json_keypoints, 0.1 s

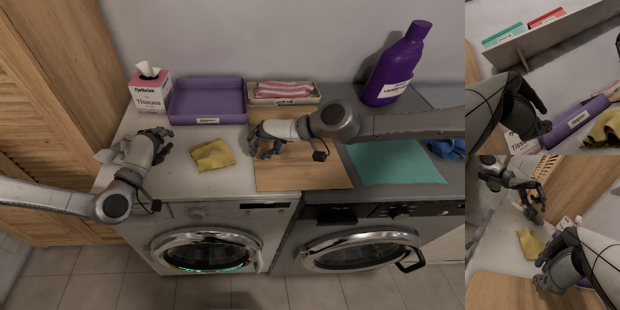R 569 -77 53, 11 28 -96, 35 89 30, 12, tips 16 37 134, 25 65 135, 6 65 135, -11 65 131. L 585 179 91, 82 -27 -51, -49 15 -86, 5, tips 16 -35 134, 17 -66 135, 7 -47 80, -10 -43 71. Base. Head 0 49. Camera 134 1 547, 66 0 -76, 0 -100 0
{"right": {"points": [556.2, -110.6, 167.5, 563.4, -91.7, 48.1, 574.5, -63.2, 57.6], "thumb": [16.3, 36.6, 133.9], "index": [24.8, 65.1, 134.8], "middle": [6.1, 64.5, 134.9], "ring": [-11.0, 65.3, 131.3]}, "left": {"points": [487.1, 211.5, 151.9, 579.3, 181.1, 80.3, 591.2, 177.3, 101.5], "thumb": [16.1, -35.3, 133.9], "index": [17.0, -65.6, 135.2], "middle": [7.0, -46.6, 79.8], "ring": [-10.4, -43.0, 70.9]}, "base": [0.0, 0.0, 0.000], "head": [0.000, 0.851]}

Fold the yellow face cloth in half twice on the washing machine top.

{"right": {"points": [555.6, -110.8, 167.6, 562.9, -91.7, 48.3, 573.9, -63.6, 57.7], "thumb": [16.4, 36.5, 133.9], "middle": [6.0, 64.5, 134.9], "ring": [-11.1, 66.2, 131.4]}, "left": {"points": [489.0, 196.9, 175.0, 572.7, 174.8, 90.6, 589.6, 171.0, 113.2], "thumb": [15.6, -32.3, 133.9], "index": [16.5, -68.6, 135.2], "middle": [6.9, -46.6, 80.3]}, "base": [0.0, -0.1, 0.000]}
